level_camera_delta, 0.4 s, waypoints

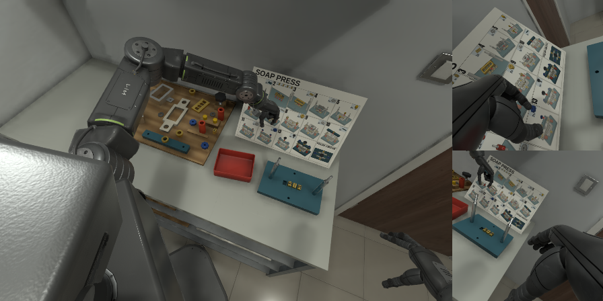R 375 502 52, -21 96 19, 31 -12 94, 81, tips 13 -10 103, 18 89 104, 3 90 105, -11 90 102, -24 88 86. L 180 596 518, 3 100 -9, -95 0 -30, 14, tips 13 -20 105, 13 -59 105, 5 -36 62, -8 -34 56, -18 -33 50. Base. Camera 753, 3 83 55, 100 -4 0

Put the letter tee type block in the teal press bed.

R500500500t500500500 L349555557493552500499t500500500i500500500m499500500r499500500l500500500 B500500500
